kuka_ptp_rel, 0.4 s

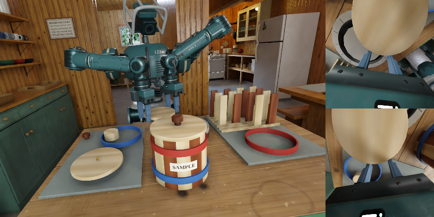R joints 100 18 -101 89 -81 83 128, 474 -42 114, 1 -2 -100, 86 51 0, 45. L joints 120 24 -123 111 111 -65 14, 399 87 114, -1 1 -100, -86 -51 0, 45. Torso joints 398. Base. Camera 1155 -17 372, -95 7 -32, 10 99 -8

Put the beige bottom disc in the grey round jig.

R: PTP_REL {A1 -1.03, A2 -9.44, A3 0.99, A4 -9.24, A5 0.55, A6 0.75, A7 -3.08}
R: GRIP(44.8)
L: PTP_REL {A1 2.00, A2 7.85, A3 -3.23, A4 3.62, A5 -2.04, A6 -0.60, A7 -1.20}
L: GRIP(44.6)
SET_torso({t1 0.9})
